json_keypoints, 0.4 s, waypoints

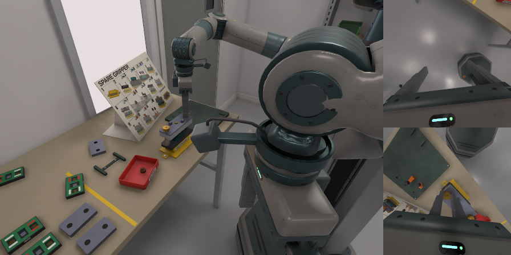R 572 -168 136, 0 0 -100, -5 100 0, 23. L 462 429 276, 0 0 -100, 0 -100 0, 128. Base. Camera 563 588 604, -2 -81 -59, -100 3 -1
{"right": {"points": [571.8, -167.9, 256.4, 572.8, -189.5, 136.4, 570.7, -146.4, 136.4]}, "left": {"points": [462.2, 429.4, 396.0, 462.1, 355.2, 276.1, 462.0, 503.2, 275.9]}, "base": [0.0, 0.0, 0.000]}

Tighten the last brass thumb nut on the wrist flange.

{"right": {"points": [572.0, -168.5, 256.6, 563.5, -174.2, 136.6, 580.1, -163.0, 136.6]}, "left": {"points": [462.4, 429.4, 395.8, 462.3, 355.3, 275.8, 462.1, 503.3, 275.7]}, "base": [-0.1, -0.1, 0.000]}
